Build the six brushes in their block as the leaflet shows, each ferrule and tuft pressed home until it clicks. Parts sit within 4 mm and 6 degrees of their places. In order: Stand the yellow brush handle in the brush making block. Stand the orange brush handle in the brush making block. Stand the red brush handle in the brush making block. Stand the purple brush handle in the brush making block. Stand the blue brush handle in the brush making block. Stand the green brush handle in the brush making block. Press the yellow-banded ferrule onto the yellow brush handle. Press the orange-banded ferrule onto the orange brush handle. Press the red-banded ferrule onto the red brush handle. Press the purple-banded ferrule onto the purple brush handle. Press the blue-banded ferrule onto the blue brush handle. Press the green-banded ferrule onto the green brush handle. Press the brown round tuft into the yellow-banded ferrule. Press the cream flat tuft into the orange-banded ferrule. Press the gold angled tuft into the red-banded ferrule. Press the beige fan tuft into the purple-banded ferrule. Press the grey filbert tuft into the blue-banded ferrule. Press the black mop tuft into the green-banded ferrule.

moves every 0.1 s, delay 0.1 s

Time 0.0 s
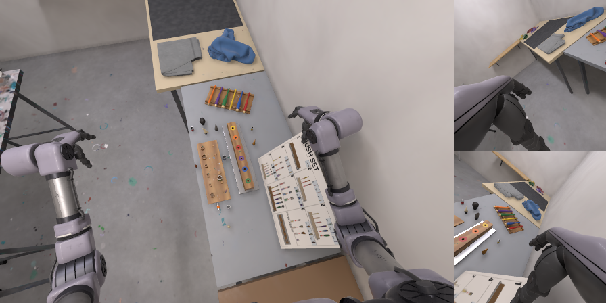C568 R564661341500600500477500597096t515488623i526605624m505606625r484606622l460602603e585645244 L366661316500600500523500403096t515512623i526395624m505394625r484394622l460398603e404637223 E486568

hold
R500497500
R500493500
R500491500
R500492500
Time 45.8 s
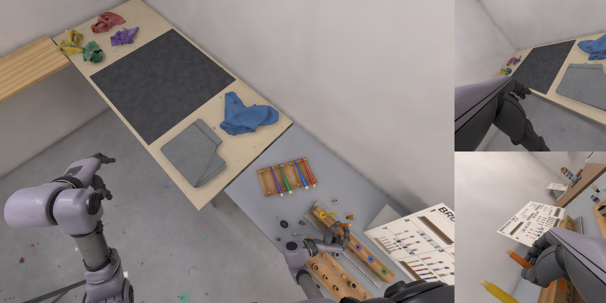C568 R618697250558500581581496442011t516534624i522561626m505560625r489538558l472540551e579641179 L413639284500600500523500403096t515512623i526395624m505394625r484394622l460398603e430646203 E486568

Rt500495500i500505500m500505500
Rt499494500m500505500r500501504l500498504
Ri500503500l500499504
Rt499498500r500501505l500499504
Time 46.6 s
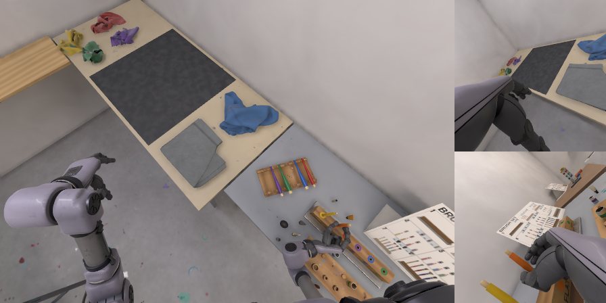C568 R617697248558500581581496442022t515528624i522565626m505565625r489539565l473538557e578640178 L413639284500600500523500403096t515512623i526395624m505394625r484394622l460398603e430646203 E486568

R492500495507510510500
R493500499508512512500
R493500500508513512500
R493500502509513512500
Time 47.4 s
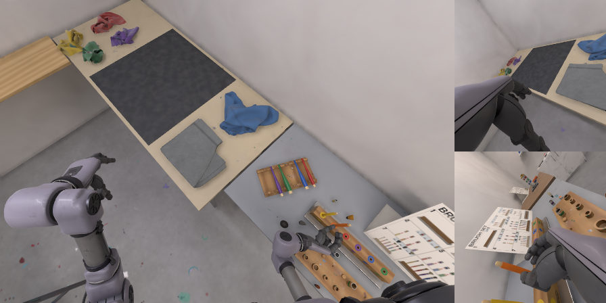C568 R611697245579507561556532424022t515528624i522565626m505565625r489540566l473537559e568640177 L413639284500600500523500403096t515512623i526395624m505394625r484394622l460398603e430646203 E486568

R493500505509511513500
R493499505509511514500
R494499505509510514500
R493499505509509514500
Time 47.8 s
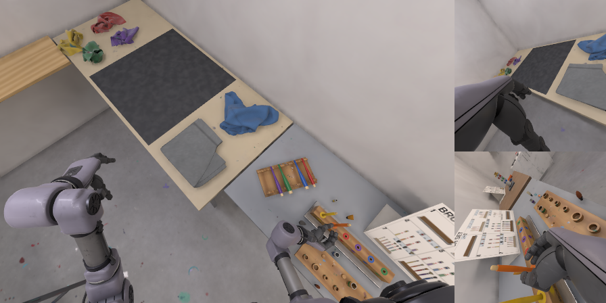C568 R609698246586516549535552422022t515528624i522565626m505565625r489540566l473537559e565641178 L413639284500600500523500403096t515512623i526395624m505394625r484394622l460398603e430646203 E486568

R493500505509509515500
R493499506509509515500
R493499506509508515500
R493500506509507515500
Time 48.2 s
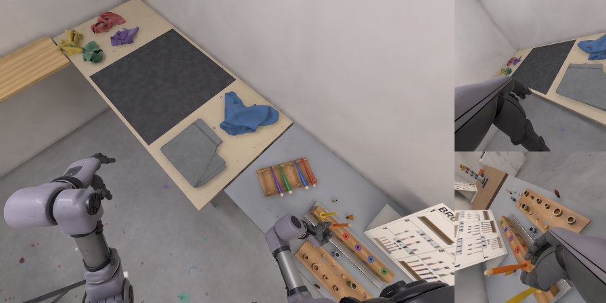C568 R606698248587529541512567427022t515528624i522565626m505565625r489540566l473537559e564641177 L413639284500600500523500403096t515512623i526395624m505394625r484394622l460398603e430646203 E486568

R493500507509507517500
R493499508508506517500
R493499509507505518500
R493500509507503518500
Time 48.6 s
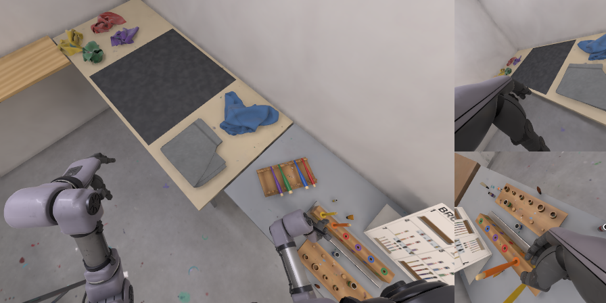C568 R602698251582544537488576436022t515528624i522565626m505565625r489540566l473537559e566640177 L413639284500600500523500403096t515512623i526395624m505394625r484394622l460398603e430646203 E486568

R494500511506502518500
R494500512505500519500
R494500513503498519500
R493500514502496519500
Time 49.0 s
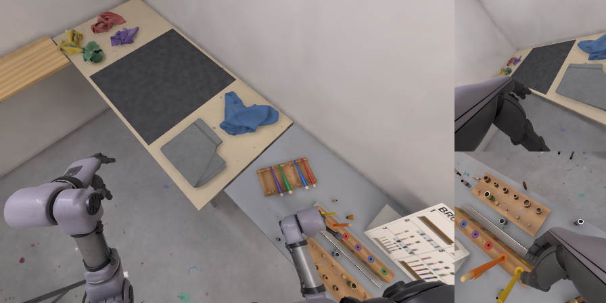C568 R599699256569561539467575443022t515528624i522565626m505565625r489540566l473537559e574640177 L413639284500600500523500403096t515512623i526395624m505394625r484394622l460398603e430646203 E486568

R493500516500494519500
R494501517498492519500
R496501519496492518500
R497501521494492517500
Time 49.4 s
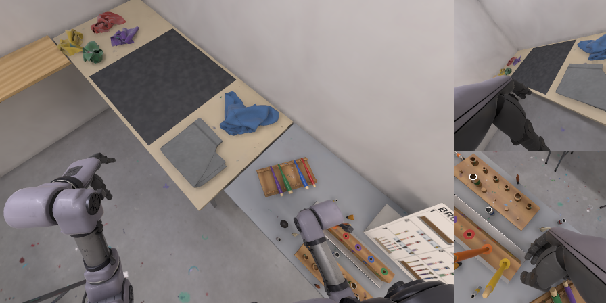C568 R595700262547576544452564440022t515528624i522565626m505565625r489540566l473537559e592638181 L413639284500600500523500403096t515512623i526395624m505394625r484394622l460398603e430646203 E486568

R497502524492493517500
R499503526490495516500
R501503526488498516500
R502503527488502516500
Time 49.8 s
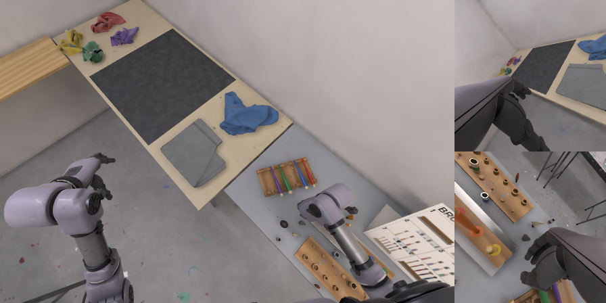C568 R593701271524589538445545429022t515528624i522565626m505565625r489540566l473537559e611635196 L413639284500600500523500403096t515512623i526395624m505394625r484394622l460398603e430646203 E486568

R504502527488506515500
R504502525488509513500
R505503524489511513500
R506503522490512512500
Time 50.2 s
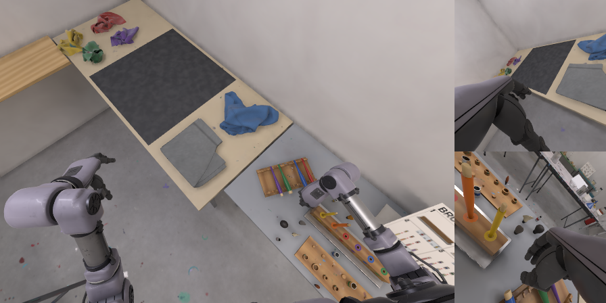C568 R593703281506598521433520428022t515528624i522565626m505565625r489540566l473537559e620632215 L413639284500600500524500403096t515512623i526395624m505394625r484394622l460398603e430646203 E486568

R507503521491513511500
R508503520491514511500
R511504523492516509500
R516505531494517505500
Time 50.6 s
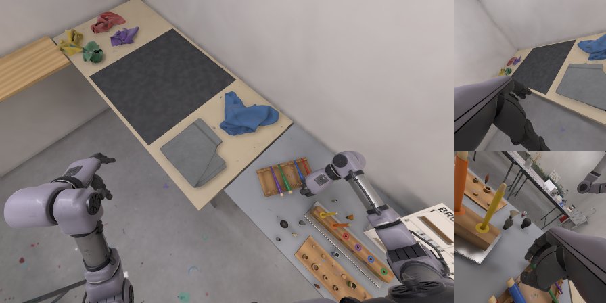C568 R595704289492599507419498441022t515528624i522565626m505565625r489540566l473537559e621631228 L413639284500600500524500403096t515512623i526395624m505394625r484394622l460398603e430646203 E486568

R519507536495518503500
R521508534495518502500
R519508525495515500500
R513509514496511500500
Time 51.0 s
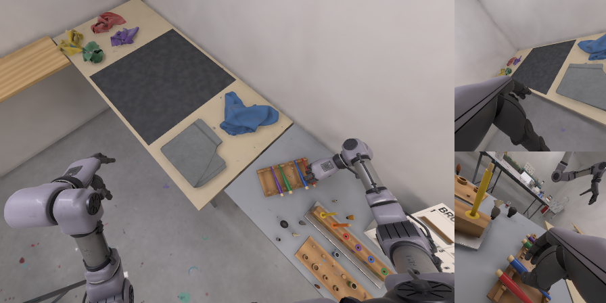C568 R602706303486599501408488464022t515528624i522565626m505565625r489540566l473537559e617630242 L413639284500600500524500403096t515512623i526395624m505394625r484394622l460398603e430646203 E486568

R506508507497507500500
hold
hold
hold
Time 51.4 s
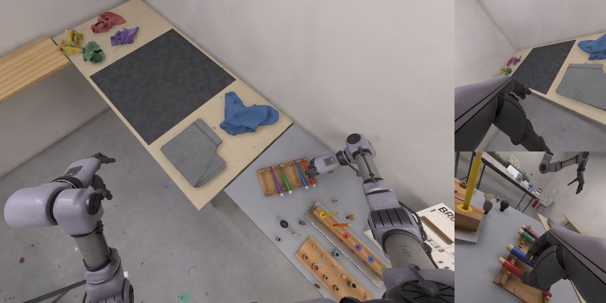C568 R605709307486599498404486475022t515528624i522565626m505565625r489540566l473537559e614630249 L413639284500600500524500403096t515512623i526395624m505394625r484394622l460398603e430646203 E486568

hold
hold
R501505500
R501510500
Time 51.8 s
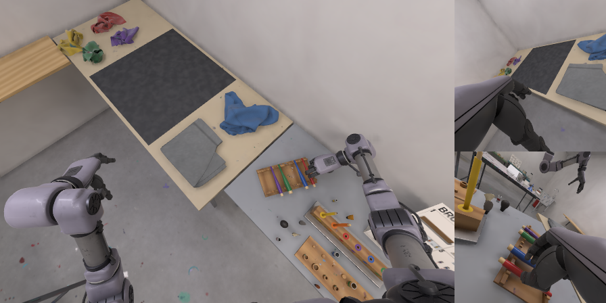C568 R606709307486599498404486475022t515528624i522565626m505565625r489540566l473537559e614630248 L413639284500600500523500403096t515512623i526395624m505394625r484394622l460398603e430646203 E486568

R499515501
R499516501
R499514500
R500510500
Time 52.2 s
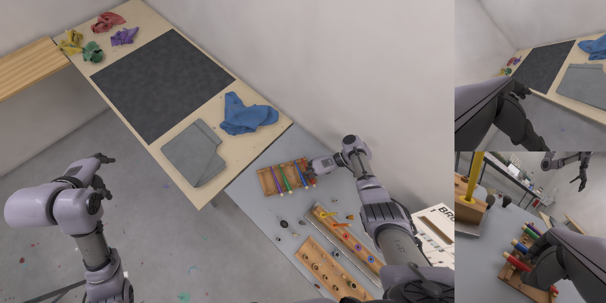C568 R606715307486599498404486475022t515528624i522565626m505565625r489540566l473537559e610631253 L413639284500600500524500403096t515512623i526395624m505394625r484394622l460398603e430646203 E486568

R500505500
hold
hold
hold
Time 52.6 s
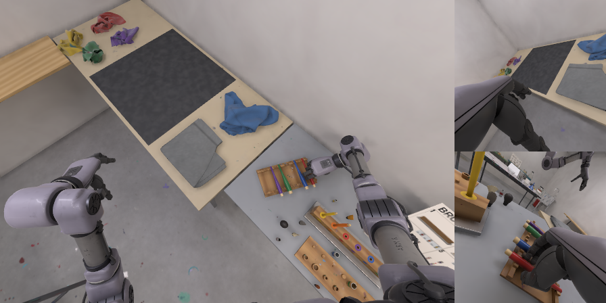C568 R606717307486599498404486475022t515528624i522565626m505565625r489540566l473537559e608631255 L413639284500600500523500403096t515512623i526395624m505394625r484394622l460398603e430646203 E486568

Rt500501500i500498500
Rt500504500i499495499m500496500
Rt500505500i499494499
Ri500495500m500496500
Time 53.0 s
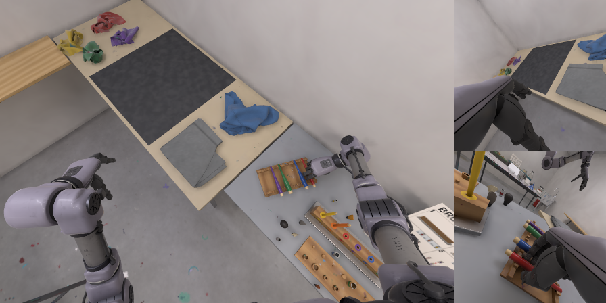C568 R606717307486599498404486475017t515530624i522562625m505563625r489540566l473537559e608631255 L413639284500600500523500403096t515512623i526395624m505394625r484394622l460398603e430646203 E486568

Rt500504500i500496500m500496500
Rt500503499i500499500m500499500
Rt502517494i499492497m500493497r500500498l500501498
Rt504530487i499486494m500487493r500500497l500500497
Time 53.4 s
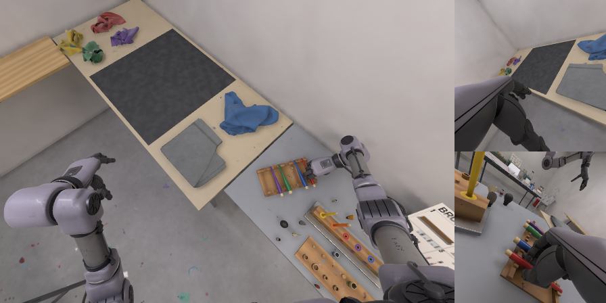C568 R606717307486599498404486475012t515533624i522560626m505560625r489540566l473537559e608631255 L413639284500600500523500403096t515512623i526395624m505394625r484394622l460398603e430646203 E486568

Rt504530486i499484493m500486493
Rt504529487i499484493m500486493r500500497l500500498
Rr500500497l500500498
Rt504527488i499484494m500487494l500500498
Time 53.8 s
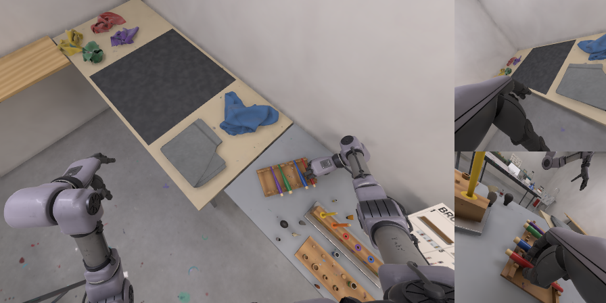C568 R606717307486599498404486475008t514536623i522559625m505559624r489540562l473538556e608631255 L413639284500600500523500403096t515512623i526395624m505394625r484394622l460398603e430646203 E486568

Rt504526489i499485494m500488494r500500497l500500498
R500497500t504525490i499486495m500488495l500501498
R500492500t504524490m500489495r500501497l500501498
R501487500t504523491i499487495l500501498
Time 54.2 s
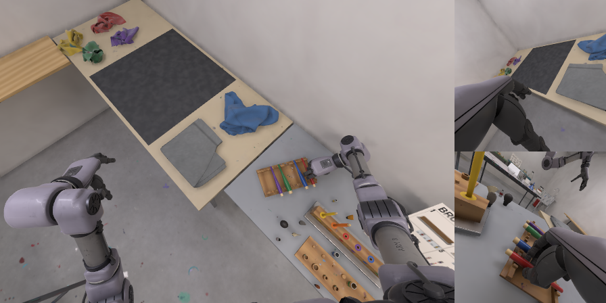C568 R606716307486599498404486475009t515536624i522560625m505559625r489540559l473538553e608631255 L413639284500600500523500403096t515512623i526395624m505394625r484394622l460398603e430646203 E486568

R501485500t503521492m500490495l500501498
R500487500t503520492i499487495r500501499
R499489500l500501499
R499494499i499488495m500491496r500501499l500501499
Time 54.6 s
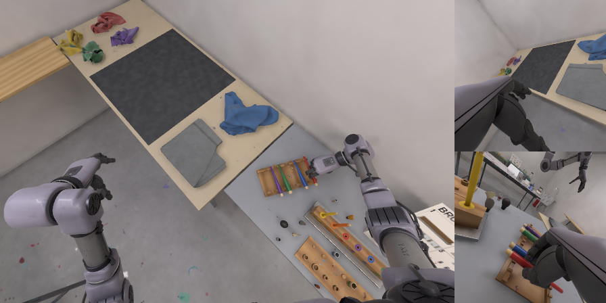C568 R606711307487599498404487475009t515535624i522560625m505559624r488541557l472539551e613630250 L413639284500600500523500403096t515512623i526395624m505394625r484394622l460398603e430646203 E486568

hold
hold
Rt503522491i499487495m500490495r500501499
Rt504522491r500496502
hold
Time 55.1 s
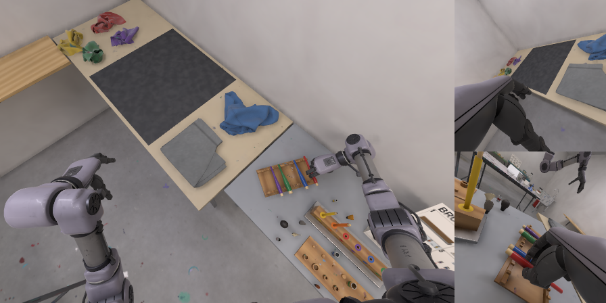C568 R606710307486599498404486475009t515535624i522560625m505559625r488542556l472540551e614630249 L413639284500600500523500403096t515512623i526395624m505394625r484394622l460398603e430646203 E486568

R500499500
hold
hold
Rt503522491
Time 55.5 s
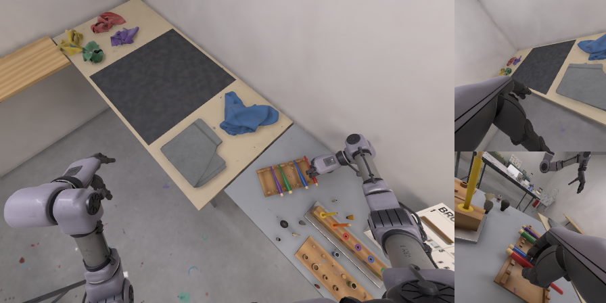C568 R606709307486599498404486475009t515535624i522560625m505559624r489538558l472540551e614630248 L413639284500600500523500403096t515512623i526395624m505394625r484394622l460398603e430646203 E486568

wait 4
R505495496499496496500
R510489491498492491500
R517485484497489488500
R523486477497487487500
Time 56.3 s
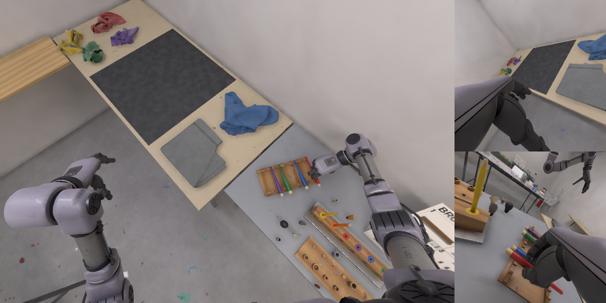C568 R608707305492600496405492470009t515535624i522560625m505559624r489538558l472540551e615630246 L413639284500600500523500403096t515512623i526395624m505394625r484394622l460398603e430646203 E486568

R528487472497486486500
R529489471496487486500
R530489470496487486500
R529491470496487486500
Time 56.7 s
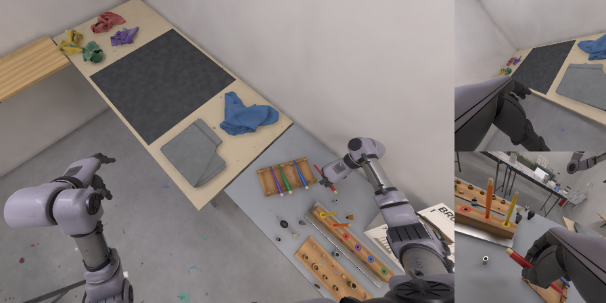C568 R619702294513599493413508452009t515535624i522560625m505559624r489538558l472540550e623627238 L413639284500600500523500403096t515512623i526395624m505394625r484394622l460398603e430646203 E486568

R528491470496486486500
R528491469496486486500
R527491469497487486500
R525492470497487486500
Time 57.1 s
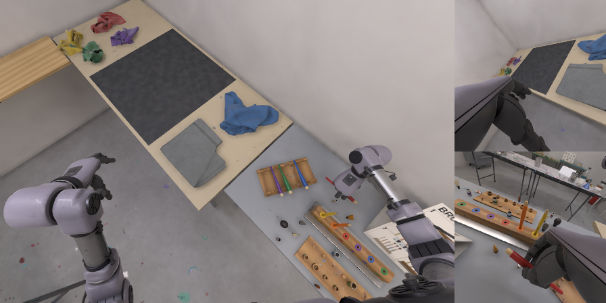C568 R632698281535593493427522435009t515535624i522560625m505559624r489538558l472540551e630622228 L413639284500600500523500403096t515512623i526395624m505394625r484394622l460398603e430646203 E486568

R523493470496487485500
R521494472496487485500
R521493472496487485500
R519493473497487486500
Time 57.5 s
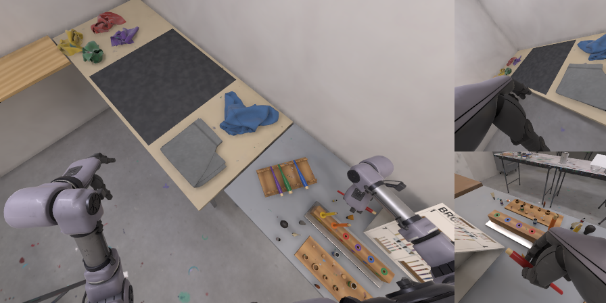C568 R643694269555584497447532422009t515535624i522560625m505559624r489538558l472540550e635617219 L413639284500600500523500403096t515512623i526395624m505394625r484394622l460398603e430646203 E486568

R518493473497486486500
R515494474496487486500
R513494475496487485500
R511494476497487485500
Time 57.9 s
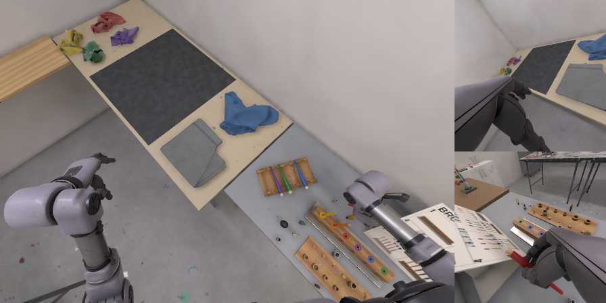C568 R651691258570571506470537412009t515535624i522560625m505559624r489538558l472540550e636615209 L413639284500600500523500403096t515512623i526395624m505394625r484394622l460398603e430646203 E486568

R509494477497486485500
R508495478496486485500
R505495480496487485500
R503495481497487485500
